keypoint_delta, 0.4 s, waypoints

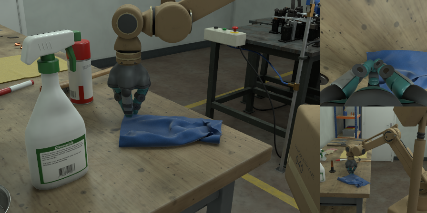R -71 341 789, 0 100 0, 83 0 -55, 0, tips 0 -8 118, 10 6 120, -10 6 120. Camera 1273, 1 39 92, 100 -2 0

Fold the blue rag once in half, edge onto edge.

R501482490485501511516501490t500485502i508505502m493504501
